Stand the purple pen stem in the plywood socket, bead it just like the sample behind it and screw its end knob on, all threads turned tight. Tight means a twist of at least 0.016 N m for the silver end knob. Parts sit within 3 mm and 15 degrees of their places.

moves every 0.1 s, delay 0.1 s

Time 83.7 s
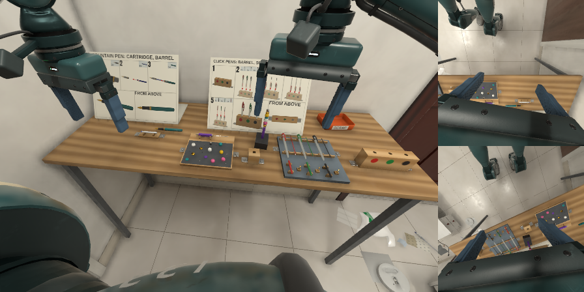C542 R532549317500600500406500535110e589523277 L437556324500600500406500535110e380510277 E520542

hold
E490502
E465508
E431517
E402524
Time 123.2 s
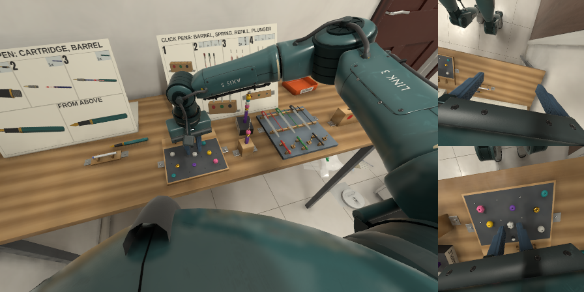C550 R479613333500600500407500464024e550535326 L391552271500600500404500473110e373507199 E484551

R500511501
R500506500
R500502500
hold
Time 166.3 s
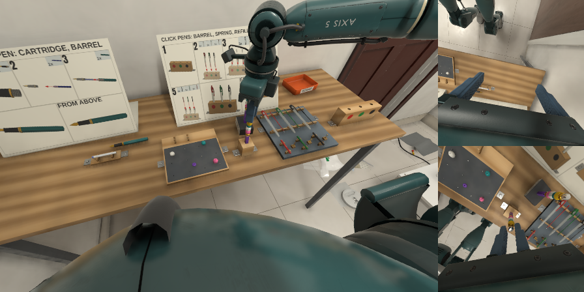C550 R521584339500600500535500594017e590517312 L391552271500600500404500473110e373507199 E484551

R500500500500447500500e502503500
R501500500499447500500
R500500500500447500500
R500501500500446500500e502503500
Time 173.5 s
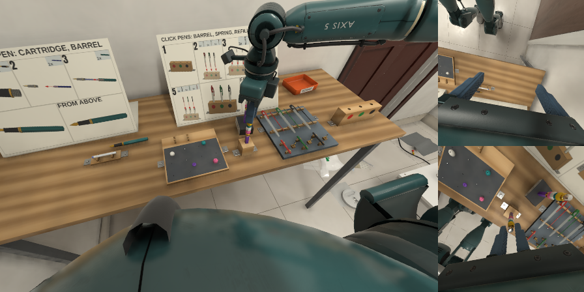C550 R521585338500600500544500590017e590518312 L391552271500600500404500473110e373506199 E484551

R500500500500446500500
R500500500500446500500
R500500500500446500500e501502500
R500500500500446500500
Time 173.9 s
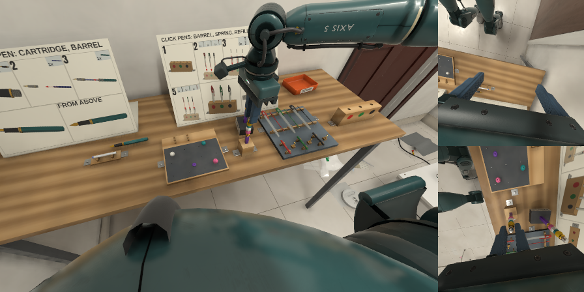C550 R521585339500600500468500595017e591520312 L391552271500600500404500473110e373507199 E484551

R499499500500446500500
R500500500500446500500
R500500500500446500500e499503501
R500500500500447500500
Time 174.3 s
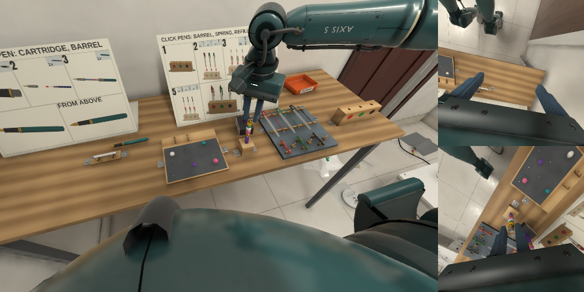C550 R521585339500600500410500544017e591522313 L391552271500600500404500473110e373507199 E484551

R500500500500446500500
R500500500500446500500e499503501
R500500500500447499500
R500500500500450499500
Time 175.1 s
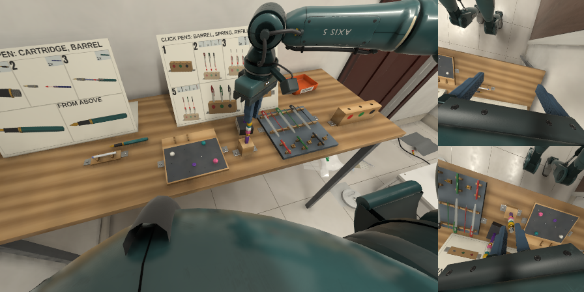C550 R521585339500600500430500428017e591524313 L391552271500600500404500473110e373506199 E484551

R500500500500501500491
hold
hold
R500500500500500500497
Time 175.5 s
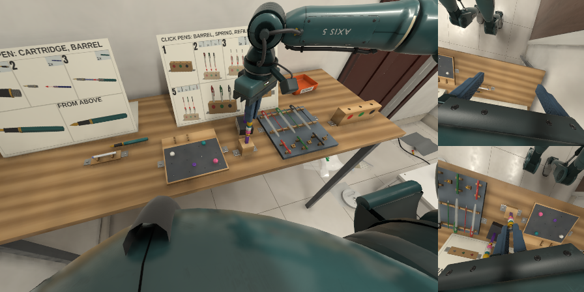C550 R521585339500600500430500428009e591524313 L391552271500600500404500473110e373507199 E484551

R500500500500504500500
R500500500500523500500e500495499
R500500500500544500500
R500500500500555500500
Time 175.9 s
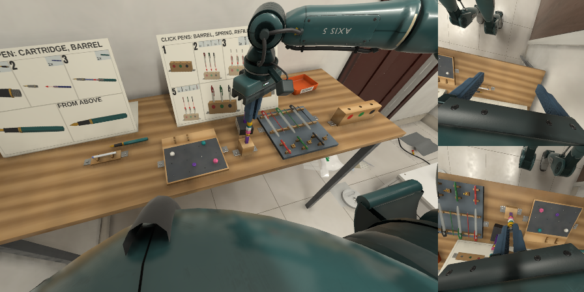C550 R521584339500600500416500446009e591523313 L391552271500600500404500473110e373507199 E484551

R500500500500557500500
R501500500500558500500e500495499
R500500500500558500500
R500500500500557500500
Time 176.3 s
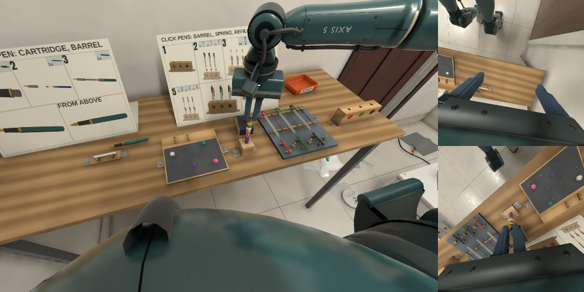C550 R521585339500600500403500525009e591522313 L391552271500600500404500473110e373507199 E484551

R500500500500557500500e499495499
R500500500500558500500
R500500499501558500500
R500500499501558500500e500493498
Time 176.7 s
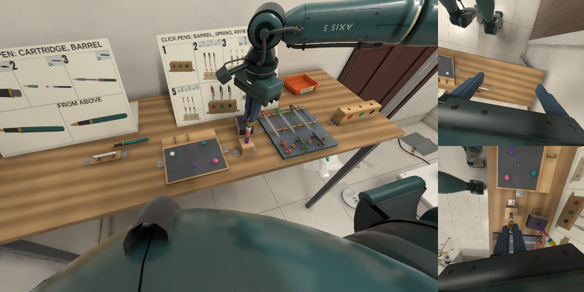C550 R521585339500600500454500589009e590520313 L391552271500600500404500473110e373507199 E484551

R500500500500558500500
R499500500500557500500
R500500500500558500500
R500500500500558500500e499494499
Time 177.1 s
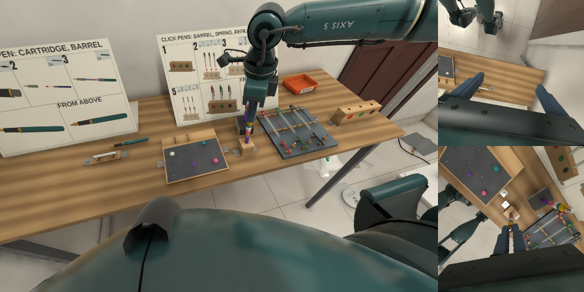C550 R521585338501600500535500594009e590518312 L391552271500600500404500473110e373506199 E484551

R500500500500557500500
R500500500500558500500
R500501500500558500500e499494498
R500501500500557500500
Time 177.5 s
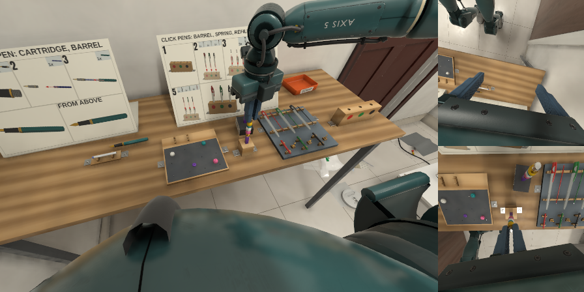C550 R521585339500600500593500537009e589516312 L391552271500600500404500473110e373507199 E484551

R500501500500558500500
R500501500500558500500
R500501500500558500500e497492499
R500501500500558500500
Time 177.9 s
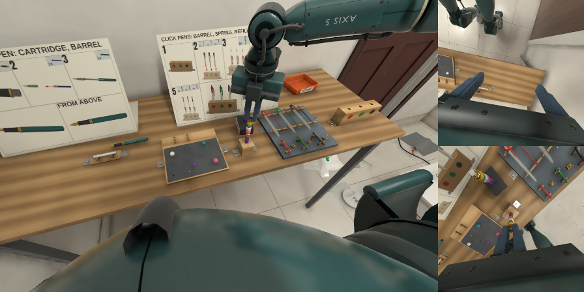C550 R521584339500600500590500456009e589514311 L391552271500600500404500473110e373506199 E484551

R500501500500557500500
R500501500500557500500
R500501500500553500500e496492498
R500501500500534500500
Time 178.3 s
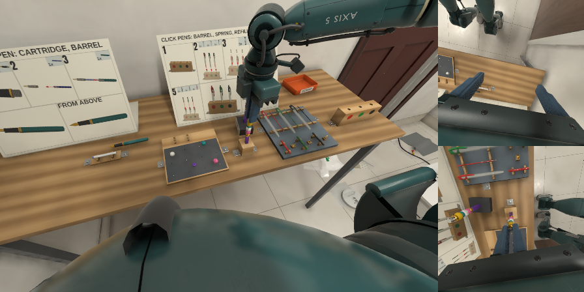C550 R521585339500600500528500404009e588511311 L391552271500600500404500473110e373507199 E484551

R500501500500513500500
hold
hold
R500501500500500500508
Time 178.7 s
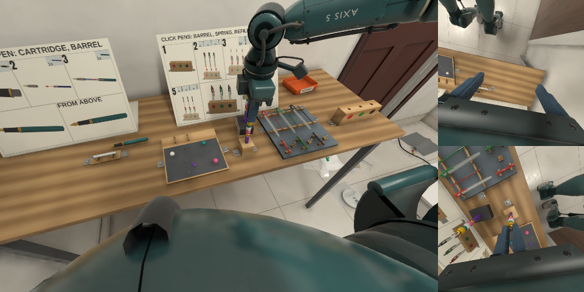C550 R521585339500600500507500400009e587509310 L391552271500600500404500473110e373506199 E484551

hold
hold
hold
R500500500500496500500
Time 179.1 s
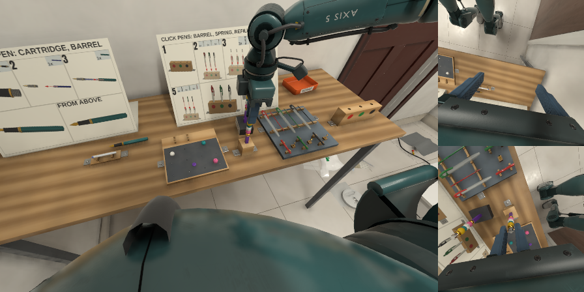C550 R521585339500600500507500400017e587509310 L391552271500600500404500473110e373506199 E484551

R500500500500478500500
R500500500500458500500
R500500500500448500500
R500499500500447500500e500505502
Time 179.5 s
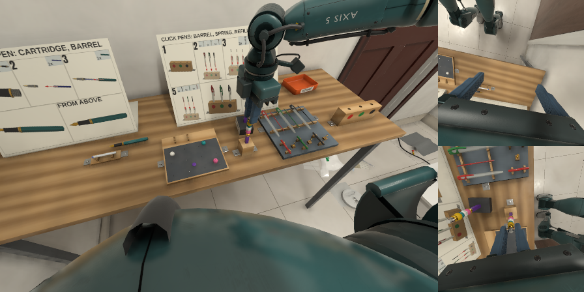C550 R521585339500600500546500411017e588511311 L391552271500600500404500473110e373506199 E484551

R500500500500446499500
R500500500500446500500
R501500500500446500500
R501500501500447500500e503504500
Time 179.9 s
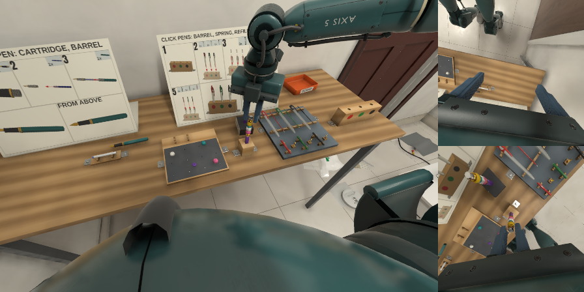C550 R521585339500600500595500469017e589513311 L391552271500600500404500473110e373507199 E484551

R500500500500447500500
R499500500500447500500
R500500500500446500500
R500500500500446500500e501504501
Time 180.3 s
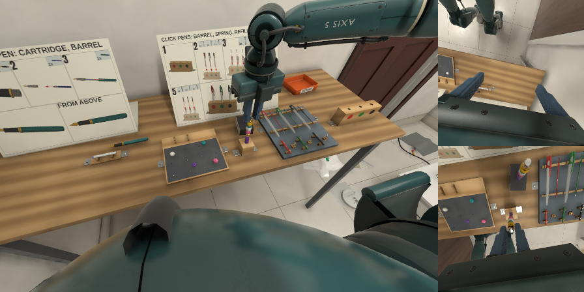C550 R521585339500600500594500535017e590516312 L391552271500600500404500473110e373507199 E484551

R500501500500446500500
R500500500500446500500
R500500500500446500500
R500499500500447500500e500502500
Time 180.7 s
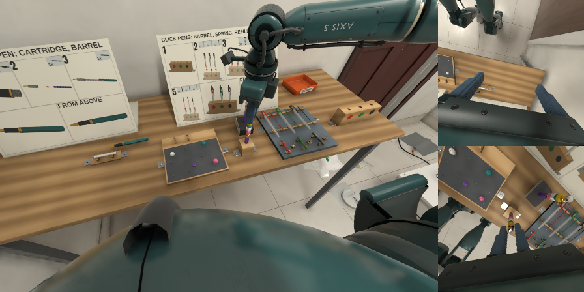C550 R521585339500600500533500594017e590518312 L391552271500600500404500473110e373507199 E484551

R500500500500446500500
R499500500500447500500
R500500500500447500500
R500500500500446500500e500503501
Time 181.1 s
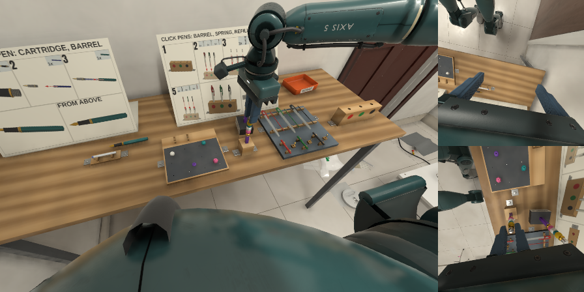C550 R521585339500600500458500591017e590520312 L391552271500600500404500473110e373506199 E484551

R501500500500446500500
R500500500500446500500
R500500500500446500500e499503501
R500500500500446500500
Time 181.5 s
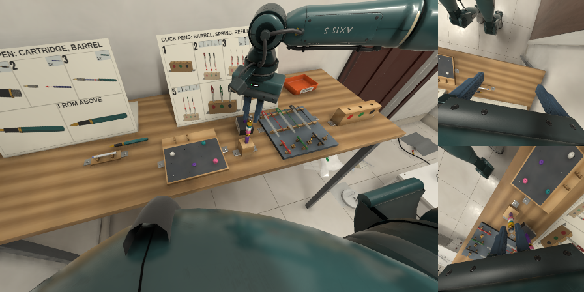C550 R521585339500600500406500534017e591522313 L391552271500600500404500473110e373507199 E484551

R500500500500446500500
R501500500500447499500
R501500500500447499500e501501500
R500500500500450500500
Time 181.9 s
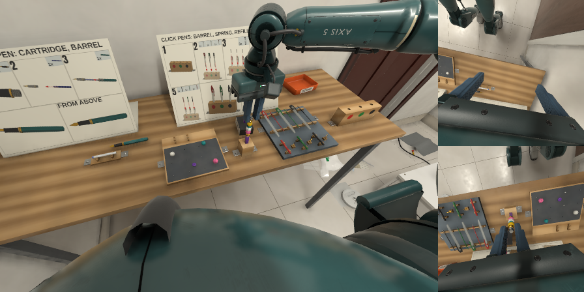C550 R521585339500600500409500458017e591524313 L391552271500600500404500473110e373507199 E484551

R500500500500468500500
R500500500500488500500
hold
hold
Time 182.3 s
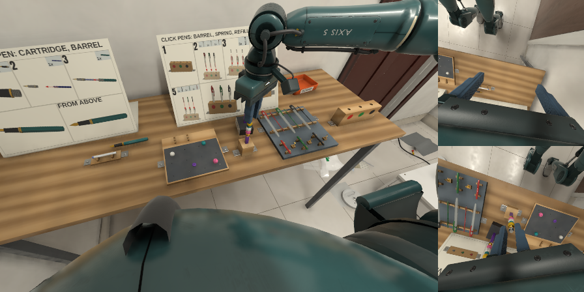C550 R521585339500600500431500427017e591524313 L391552271500600500404500473110e373507199 E484551

R500500500500500500491
hold
hold
hold
